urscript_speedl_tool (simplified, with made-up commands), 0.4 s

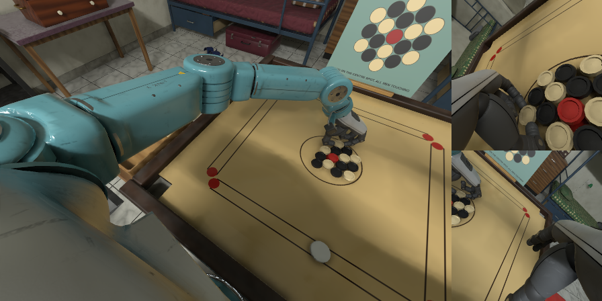R 398 273 51, 0 100 0, 67 0 74, 96, tips 15 -12 123, 21 106 124, 4 106 125. L 342 448 346, 0 100 0, -100 0 4, 15, tips 17 -26 106, 18 -66 107, 7 -44 69. Camera 1143, 0 81 59, 100 0 0

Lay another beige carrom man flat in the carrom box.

right: speedl(in_tool([0.000, 0.000, 0.000, 0.00, 0.00, 0.00]), a=5)
right: rq_move(0)
right: set_thumb([0.000, 0.000, 0.000])
right: set_index([0.000, 0.000, 0.000])
right: set_middle([0.000, 0.000, 0.000])
left: speedl(in_tool([0.000, 0.001, -0.037, 0.00, 0.00, 0.00]), a=5)
left: rq_move(226)
left: set_thumb([0.000, 0.000, 0.000])
left: set_index([0.000, 0.000, 0.000])
left: set_middle([0.000, 0.000, -0.009])
